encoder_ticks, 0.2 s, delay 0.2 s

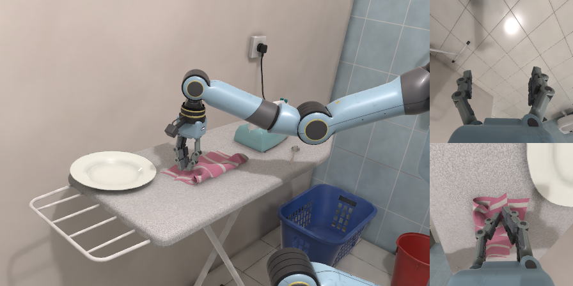R joints 60 5 50 2 -107 118, 647 -295 910, 0 -1 -100, 85 -52 0, 5. L joints 25 0 87 0 -109 0, 501 241 777, 0 0 -100, 0 100 0, 104. Torso joints 433. Camera 704 738 1426, -11 -91 -39, -99 7 12
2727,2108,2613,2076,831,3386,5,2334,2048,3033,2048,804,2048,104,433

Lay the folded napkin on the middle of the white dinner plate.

2720,2101,2595,2076,854,3323,0,2334,2048,3033,2048,804,2048,104,433
